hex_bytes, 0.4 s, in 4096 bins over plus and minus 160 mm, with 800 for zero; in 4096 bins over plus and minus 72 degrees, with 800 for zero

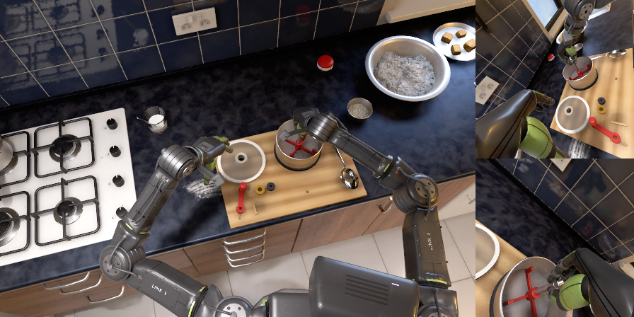R 156 1119 657, 3 100 3, -24 -2 97, 5, tips 15 38 124, 21 57 125, 4 59 125, -12 53 122, -28 55 109. L -101 1013 490, 4 100 1, -53 3 -85, 96, tips 15 12 123, 21 -106 124, 4 -106 125, -13 -107 122, -28 -104 102. Base. Camera 1263, -4 89 45, 100 4 0

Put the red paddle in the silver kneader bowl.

8088038BC800800800FFF8117F280C800800800800800800800800800800800800800800800800800800000800800800800800800800800800800800800800800800800800800
